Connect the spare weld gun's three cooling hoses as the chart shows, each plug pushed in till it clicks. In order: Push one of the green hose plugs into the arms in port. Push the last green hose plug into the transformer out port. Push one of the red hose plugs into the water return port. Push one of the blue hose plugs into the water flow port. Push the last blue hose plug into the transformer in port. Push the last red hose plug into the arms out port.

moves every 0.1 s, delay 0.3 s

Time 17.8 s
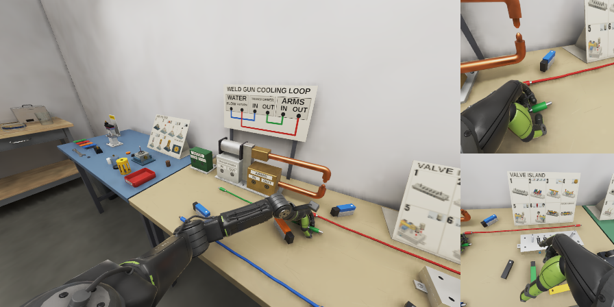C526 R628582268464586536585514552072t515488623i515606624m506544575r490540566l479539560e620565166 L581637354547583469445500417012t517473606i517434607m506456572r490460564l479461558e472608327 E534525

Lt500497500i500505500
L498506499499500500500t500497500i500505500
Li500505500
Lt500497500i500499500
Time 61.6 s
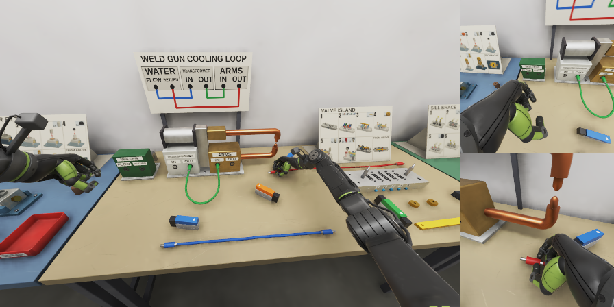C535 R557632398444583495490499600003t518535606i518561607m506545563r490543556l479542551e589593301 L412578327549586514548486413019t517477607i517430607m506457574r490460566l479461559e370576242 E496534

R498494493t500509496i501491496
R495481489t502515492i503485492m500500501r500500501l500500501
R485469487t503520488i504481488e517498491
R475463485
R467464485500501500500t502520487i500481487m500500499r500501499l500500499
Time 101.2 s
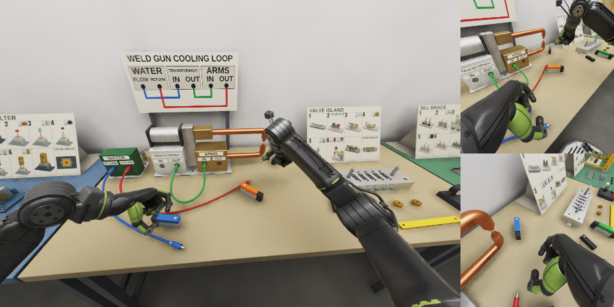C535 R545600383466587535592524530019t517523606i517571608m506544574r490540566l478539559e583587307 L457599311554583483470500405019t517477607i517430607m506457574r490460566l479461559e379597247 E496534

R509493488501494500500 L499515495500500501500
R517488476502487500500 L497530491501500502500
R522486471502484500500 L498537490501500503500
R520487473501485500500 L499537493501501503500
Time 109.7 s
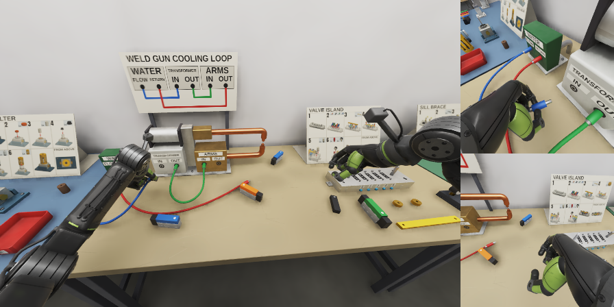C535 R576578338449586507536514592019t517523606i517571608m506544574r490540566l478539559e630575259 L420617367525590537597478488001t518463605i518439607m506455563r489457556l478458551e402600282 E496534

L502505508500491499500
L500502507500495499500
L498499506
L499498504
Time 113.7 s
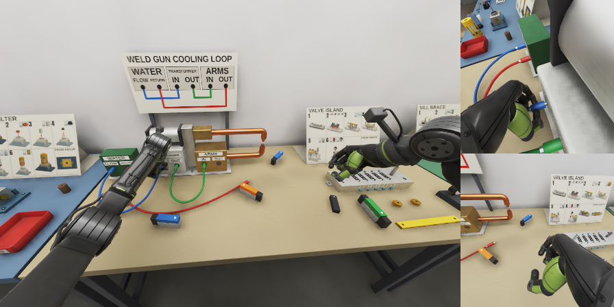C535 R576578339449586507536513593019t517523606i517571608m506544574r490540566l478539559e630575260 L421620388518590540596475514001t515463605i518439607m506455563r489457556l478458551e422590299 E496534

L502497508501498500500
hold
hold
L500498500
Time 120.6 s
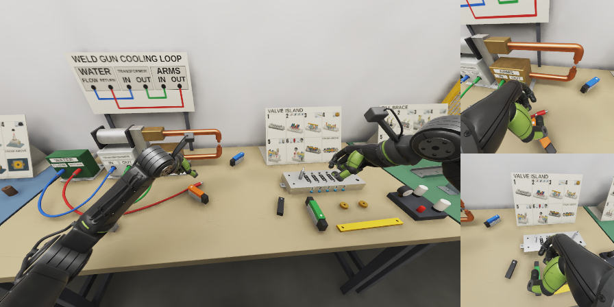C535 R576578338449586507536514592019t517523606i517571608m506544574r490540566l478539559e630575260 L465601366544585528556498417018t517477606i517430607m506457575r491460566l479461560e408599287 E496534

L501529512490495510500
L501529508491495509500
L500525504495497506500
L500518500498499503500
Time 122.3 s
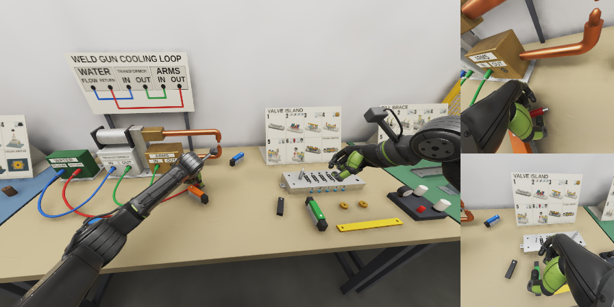C535 R576578338449586507535514592019t517523606i517571608m506544574r490540566l478539559e630575259 L464630376520598509566493425018t517477606i517430607m506457575r491460566l479461560e423598295 E496534

L492498517
L493498517
L493499514
L495497510
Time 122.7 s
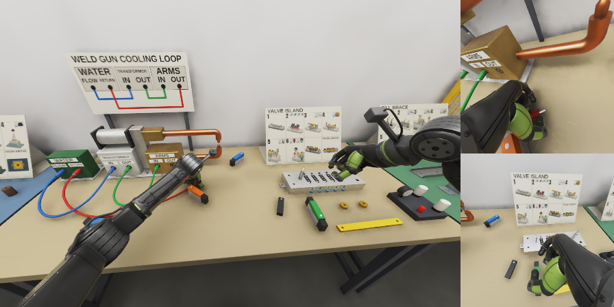C535 R576578338449586507536514592019t517523606i517571608m506544574r490540566l478539559e630575259 L462633381520598508566493425019t517477606i517430607m506457575r491460566l479461560e425597296 E496534

L497496505
L498493497504497496500
L498491492508495491500
L498491489509494489500
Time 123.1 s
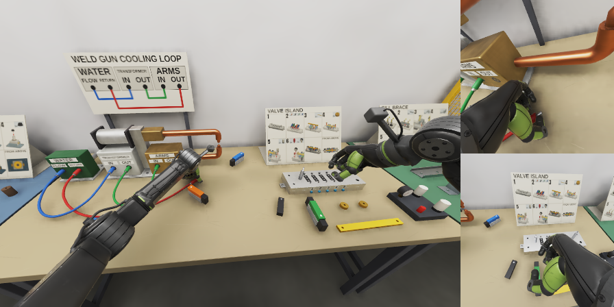C535 R576578338449586507536514592019t517523606i517571608m506544574r490540566l478539559e630575259 L460633387520598508566493425019t517477606i517430607m506457575r491460566l479461560e428594298 E496534

L498491489509494488500
L498491489509494488500
L499492490508494489500e486511487
L500495493505496494500
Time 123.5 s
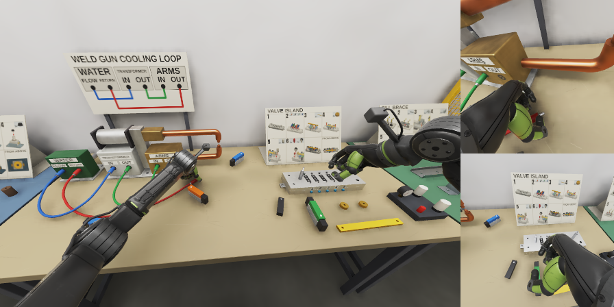C535 R576578338449586507535514592019t517523606i517571608m506544574r490540566l478539559e630575259 L460630386529594518570492429019t517477606i517430607m506457575r491460566l479461560e423598295 E496534

L499499497
hold
hold
hold
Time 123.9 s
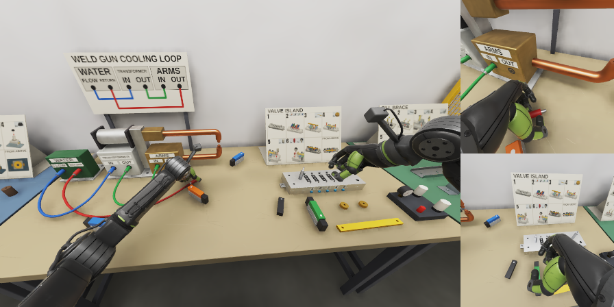C535 R576578338449586507535514592019t517523606i517571608m506544574r490540566l478539559e630575259 L460626383540586531574490434019t517477606i517430607m506457575r491460566l479461560e417603290 E496534

L494506497498498499500
L489513495496496498500
L490515496
L495512499
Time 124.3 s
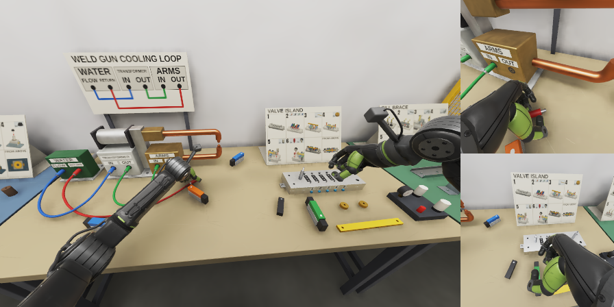C535 R576578338449586507536514592019t517523606i517571608m506544574r490540566l478539559e630575259 L460627383540586531574490434019t517477606i517430607m506457575r491460566l479461560e417603289 E496534

L498509501500499500500
L498507501
hold
L499504499i499498502
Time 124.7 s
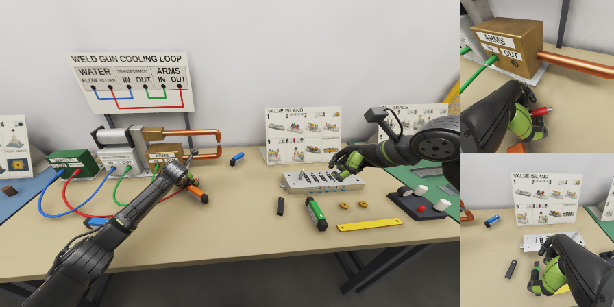C535 R576578338449586507536514592019t517523606i517571608m506544574r490540566l478539559e630575259 L457633382540587530576486437019t517477606i517430607m506457575r491460566l479461560e417605288 E496534

Lt500495500i500503502
hold
Li500503501
Lt499503500i500504501
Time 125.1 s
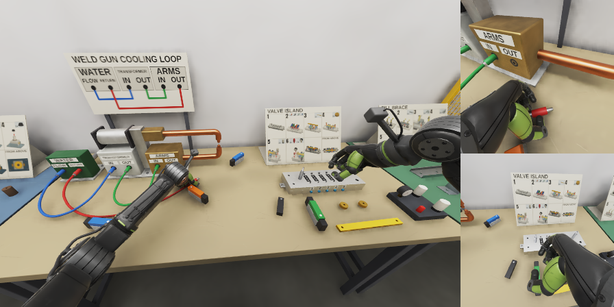C535 R576578338449586507536514592019t517523606i517571608m506544574r490540566l478539559e630575260 L456634383540587530577487438018t517477606i518432606m506457575r491460566l479461560e417605288 E496534

hold
Li500503501
Li500503501
Li500503501
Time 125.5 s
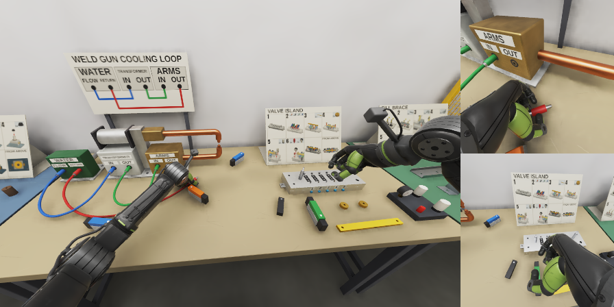C535 R576578339449586507536514592019t517523606i517571608m506544574r490540566l478539559e630575260 L456634383539587531577487438012t517473606i518435606m506457575r491460566l479461560e417605288 E496534

Li500504501
Li500504501
Li500504501
Li500504501
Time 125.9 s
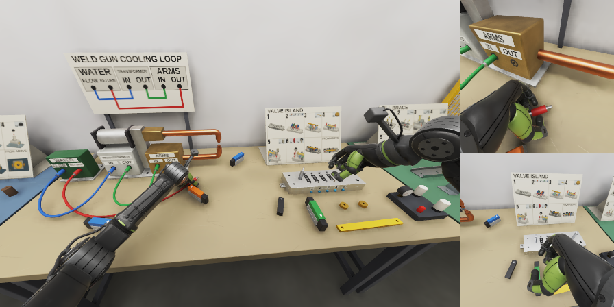C535 R576578338449586507536514592019t517523606i517571608m506544574r490540566l478539559e630575260 L456634383539587530577487438013t517477606i518440607m506457575r491460566l479461560e417605288 E496534

Li500504500
Li500504500
Li500504500
Li500504500
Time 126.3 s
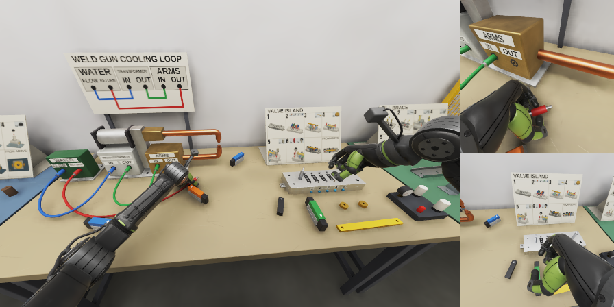C535 R576578338449586507536514592019t517523606i517571608m506544574r490540566l478539559e630575260 L456634383539587530577487438011t517477606i519445607m506457574r491460566l479461560e417605288 E496534

Lt500498500i500501500
Lt501494499i501503498m500500498r500500498l500499498
Lt501491498i501506496m500500497r500500497l500500497
Lt501491497i502508495m500500497
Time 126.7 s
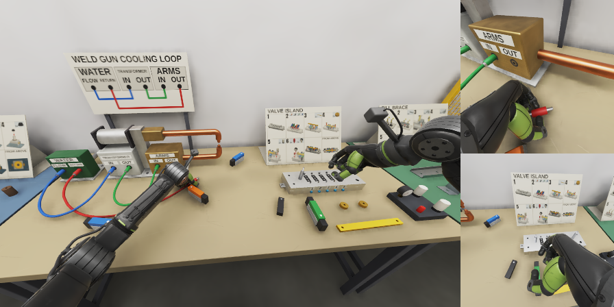C535 R576578338449586507536514592019t517523606i517571608m506544574r490540566l478539559e630575260 L456634383539587530577487438009t516477606i519448608m506457574r490460566l479461560e417605288 E496534

L500503498500500499500m500500497r500500497l501500497
Lt500493497i502510495m500500497r500500497
Lt500493496m500500497l501499498
Li502511494m500500497r499500497l500500498
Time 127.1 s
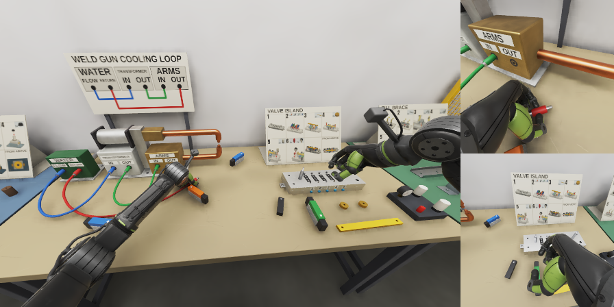C535 R576578338449586507536514592019t517523606i517571608m506544574r490540566l478539559e630575260 L457634383539587530577487438005t518472607i519447608m506457572r491460564l479461557e417605288 E496534

hold
L498502499t500492495i502514492m500500497r500500497l500500498
L498490498498498499500t501486491i503520486r500499498l500499499
L496477498498495499500t501481488i504524482m500499497l500499499
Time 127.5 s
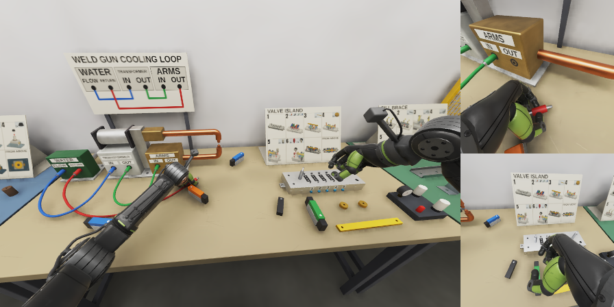C535 R576578339449586507536514592019t517523606i517571608m506544574r490540566l478539559e630575260 L457634383540586531577487437004t518470608i519446609m506457568r490460561l479460554e417605288 E496534

L490466498498490498500t502482487i505524480r500499499l500499499
L483464497498485498500t501486490i504521484m500499498r500499498e500484511
L479474497498482499500t501490493i504517488m500499498l500499499e500487509
L476485498498481499500t501488491i504519486l500499499e502492506
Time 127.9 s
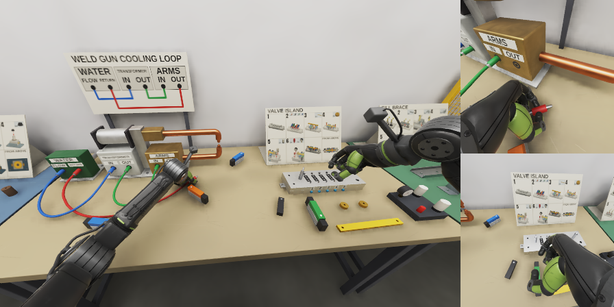C535 R576578338449586507535514592019t517523606i517571608m506544574r490540566l478539559e630575259 L456630382540587530579485441003t518469608i519445610m506456565r490459558l479460552e417604289 E496534

L477494498498480498500t501486490i505521484r499499499e503495504
L479497497498481498500t501487491i505521485
L480499496499481498500t500492493i504517488r500499499
L480500496499481498500t499494494i503515490r500499499
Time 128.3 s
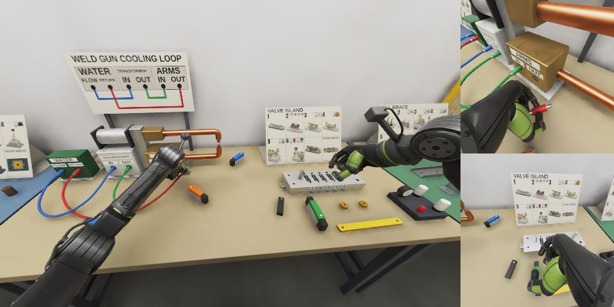C535 R576578338449586507536514592019t517523606i517571608m506544574r490540566l478539559e630575259 L447619381533587537591481463004t518469608i518445610m506455562r490458556l478459551e417599292 E496534

L481502497498481498500
L482503497498481498500t500494495r500499500
L487503498499485498500
L491503499500489498500
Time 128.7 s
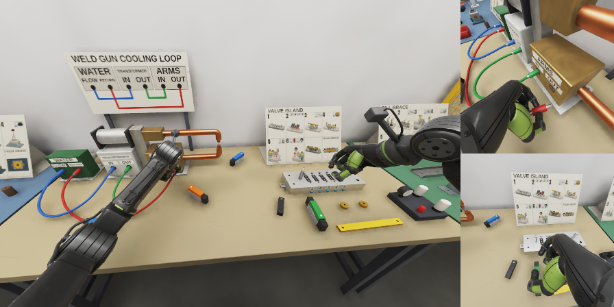C535 R576578338449586507536514592019t517523606i517571608m506544574r490540566l478539559e630575259 L438618380524587544597478490004t518469608i519445610m506455562r490457555l478458551e419598293 E496534

L495501502500494499500
L498499505
L499499504
L499499501500500500500
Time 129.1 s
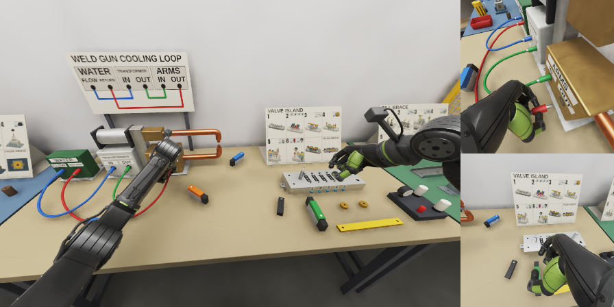C535 R576578338449586507536514592019t517523606i517571608m506544574r490540566l478539559e630575259 L432620380517587547596475513004t518469608i519445610m506455562r490457556l478458551e421597295 E496534

L499499500
hold
hold
hold
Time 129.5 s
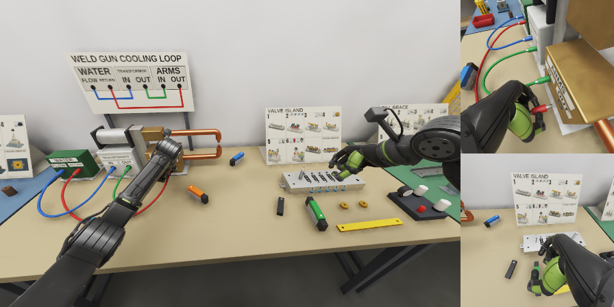C535 R576578338449586507536514592019t517523606i517571608m506544574r490540566l478539559e630575259 L432620382516587547596475515004t518469608i519445610m506455562r490457556l478458551e423596296 E496534

L500498501
L500497503500501500500
L500498504
L499499503
L499499502
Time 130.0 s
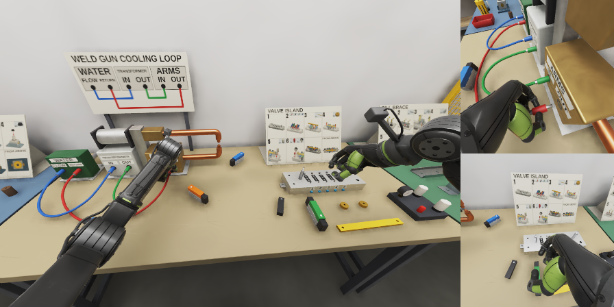C535 R576578338449586507536514592019t517523606i517571608m506544574r490540566l478539559e630575259 L432620383516587547596475515004t518469608i519445610m506455562r490457556l478458551e423596296 E496534

L499498501
hold
hold
hold
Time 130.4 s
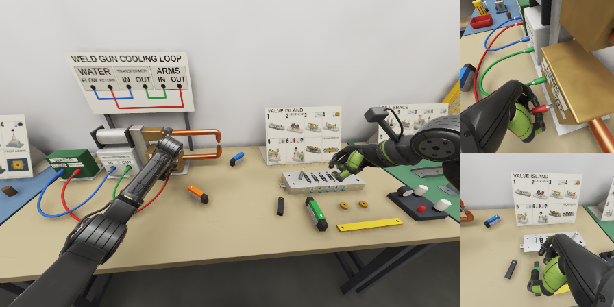C535 R576578338449586507536514592019t517523606i517571608m506544574r490540566l478539559e630575259 L432620384516587547596475514004t518469608i519445610m506455562r490457556l478458551e424595297 E496534

hold
L499499501
L500499502
L500498504
L499499504
L498499505
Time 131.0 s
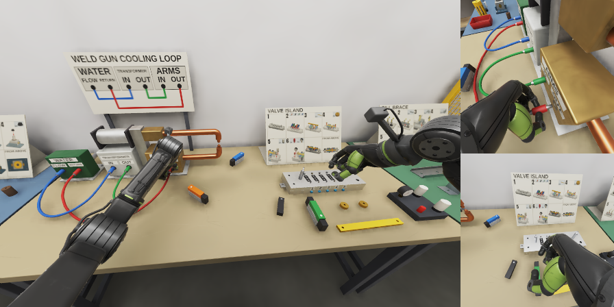C535 R576578338449586507536514592019t517523606i517571608m506544574r490540566l478539559e630575259 L432620385516587547596475514004t518469608i519445610m506455562r490457556l478458551e424594297 E496534

L498499505
L499498504i503517488
Lt501491493i503519486m500500501
Lt502489492i504520484
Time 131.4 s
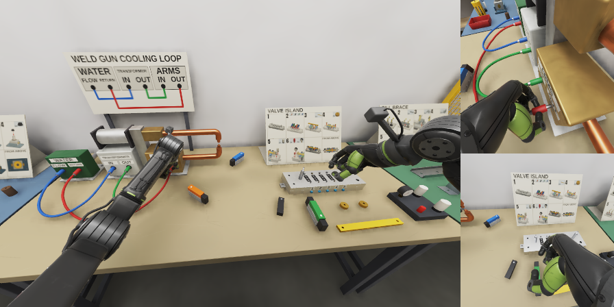C535 R576578338449586507536514592019t517523606i517571608m506544574r490540566l478539559e630575259 L432620387516587546596475514004t518469608i519445610m506455562r490457556l478458551e426593298 E496534

Lt502487491i505522483
Lt503484489i506524480
L500498505500498500500t503483488i506525479
L500497508500497500500
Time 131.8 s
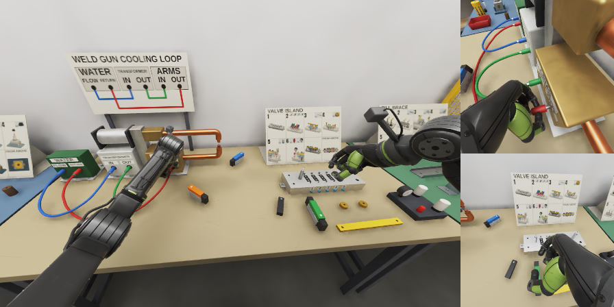C535 R576578339449586507536514592019t517523606i517571608m506544574r490540566l478539559e630575260 L432620388516587546596475514004t517469608i519445610m506455563r490457556l478458551e426592299 E496534

L500497509500496500500
L499496511501496500500
L500497512501497500500t503482488i506524481
L500498511500497499500
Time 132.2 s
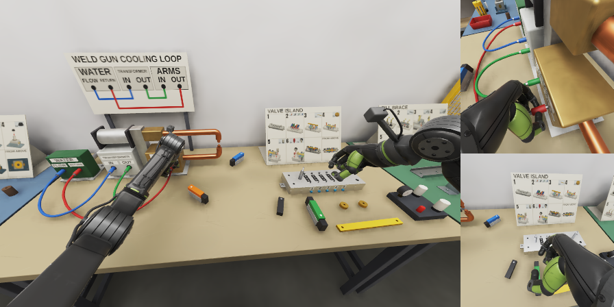C535 R576578339449586507536514592019t517523606i517571608m506544574r490540566l478539559e630575260 L432620389515587546595475516004t517468608i518445610m506455563r490457556l478458551e428591301 E496534

L500497509501497499500
L501497508501498500500
hold
L500497508
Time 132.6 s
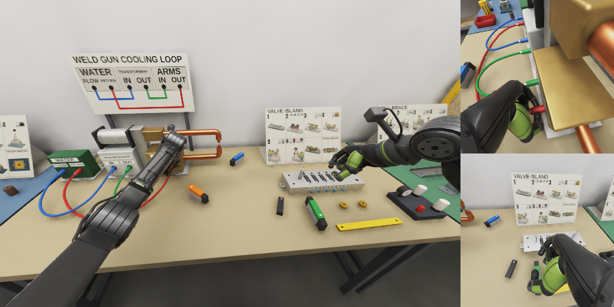C535 R576578339449586507536513592019t517523606i517571608m506544574r490540566l478539559e630575261 L432619392513588547594475521003t514467607i518444610m506455563r490456556l478458551e432587303 E496534

L500497508501500500500
hold
L500497506
L500498501
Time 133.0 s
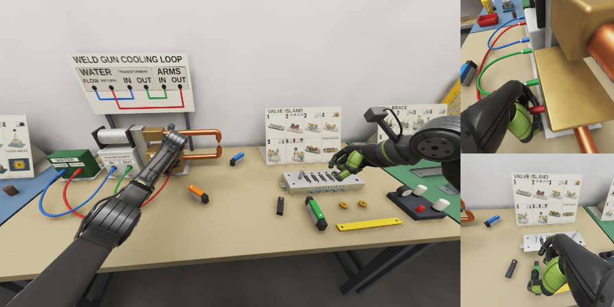C534 R576578339449586507535513593019t517523606i517571608m506544574r490540566l478539559e630575261 L432619392512588547594475523003t513467607i518443611m506455563r490457556l478458551e433587304 E496534

L499499496t505486493i505521486
L500499496t501495497i501508496
L500499497t499501499i500499500
Lt499503500i500497500
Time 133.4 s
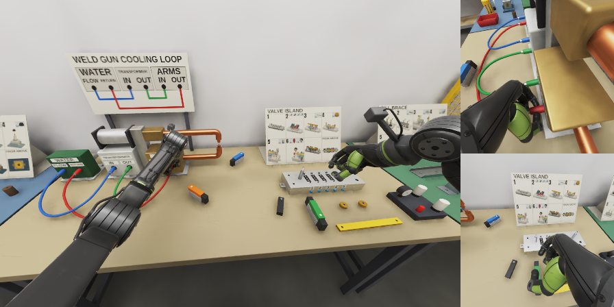C535 R576578339449586507536514592019t517523606i517571608m506544574r490540566l478539559e630575260 L432619392512587548594475523003t514467607i518444611m506455563r490456556l478458551e432588303 E496534

Lt499505500i500495499
Lt501509499i499489497m500501505r500502504l500502504
Lt502505499i499490497m500500506l500501503
Lt503500499i499496498m500500506r500502507l501502506
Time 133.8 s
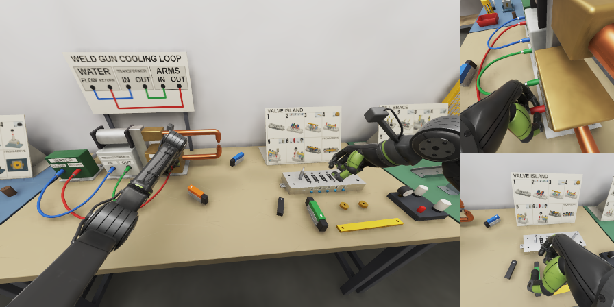C535 R576578338449586507536514592019t517523606i517571608m506544574r490540566l478539559e630575259 L432619390512587548594475523006t514469607i518441611m506455563r490456556l478458551e431589301 E496534

L498498498t502501500i500496499m500500505r500501504l501500503
L497491496i500498500m500501505r500500504l500500503
L496483493500501500500r500500502l500500502
L495470484500506500500r500500502e480498496
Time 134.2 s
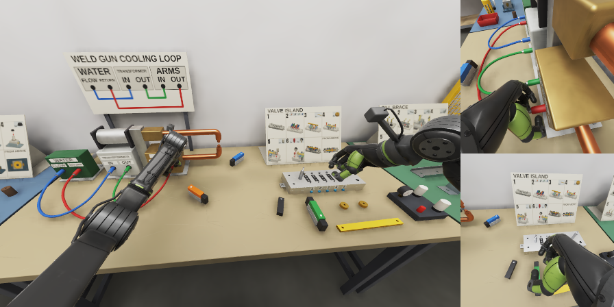C535 R576578338449586507536514592019t517523606i517571608m506544574r490540566l478539559e630575259 L432619390512587548594475523017t515475606i517431608m506455569r490459560l478460555e431589301 E496534

L496461475500512500500m500500501r500500502e471500492
L499459468500515500500l500500501e470502489
L503461464500516499500r500501501e468496489
L506465463500516499500e455478487
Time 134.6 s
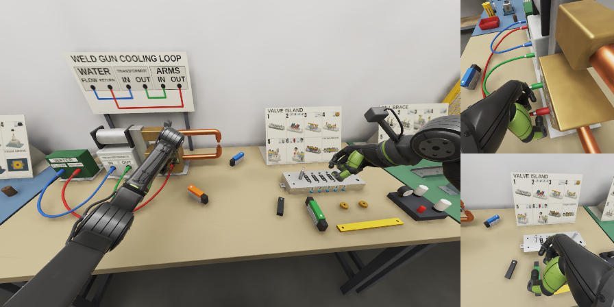C535 R576578338449586507535514592019t517523606i517571608m506544574r490540566l478539559e630575259 L431612387513587547595475520019t516476606i517429608m506456574r490459564l478460558e426589300 E496534

L507469463500515500500e452466486
L503482474499509500500l501501501e469474490
L501494489e489490496
Le499499500
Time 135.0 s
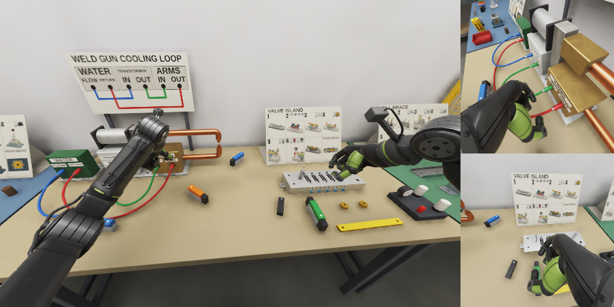C535 R576578338449586507535514592019t517523606i517571608m506544574r490540566l478539559e630575259 L433595373524587544597475497019t516476606i517429608m506456574r490460566l478460559e411585295 E496534

hold
hold
L499498498
L499498498
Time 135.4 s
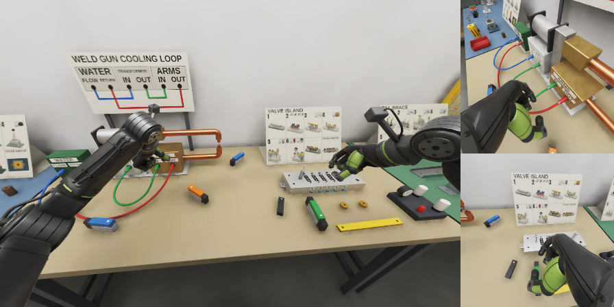C535 R576578338449586507536514592019t517523606i517571608m506544574r490540566l478539559e630575260 L434591366527587541596475490019t516476606i517429608m506456574r490460566l479461560e403579293 E496534

L499498498
hold
hold
hold
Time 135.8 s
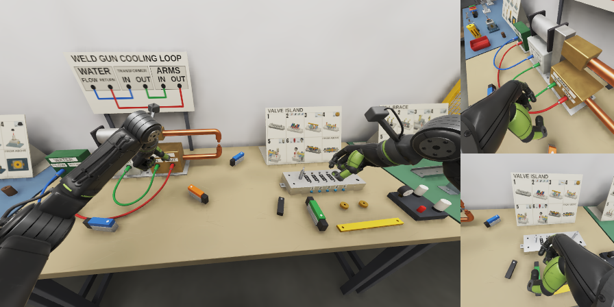C535 R576578338449586507535514592019t517523606i517571608m506544574r490540566l478539559e630575259 L435591366527587541596475490019t516476606i517429608m506456574r490460566l479461560e403579293 E496534

hold
hold
hold
hold
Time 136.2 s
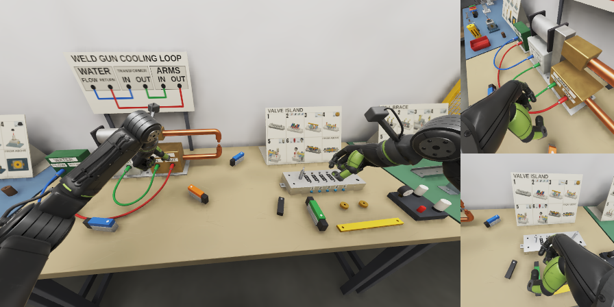C535 R576578338449586507536514592019t517523606i517571608m506544574r490540566l478539559e630575259 L435591366527587541596475490019t516476606i517429608m506456574r490460566l479461560e403579293 E496534

hold
hold
hold
hold
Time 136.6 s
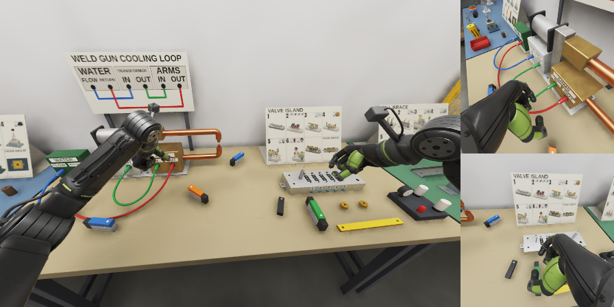C535 R576578338449586507536514592019t517523606i517571608m506544574r490540566l478539559e630575259 L435591366527587541596475490019t516476606i517429608m506456574r490460566l479461560e403579293 E496534

done
